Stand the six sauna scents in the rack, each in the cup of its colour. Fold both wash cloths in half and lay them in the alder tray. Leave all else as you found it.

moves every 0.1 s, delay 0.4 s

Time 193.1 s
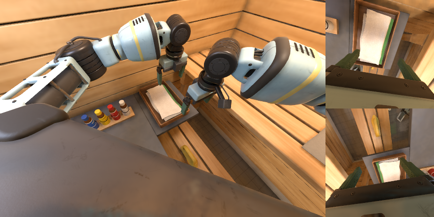C554 R530588316496600507414500449110e598537270 L506588357495600508587500550109e438544325 E520554

hold
hold
hold
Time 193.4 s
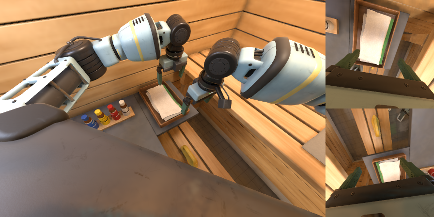C554 R530588316496600507414500449110e598537270 L506588357495600508587500550109e438544325 E520554

done
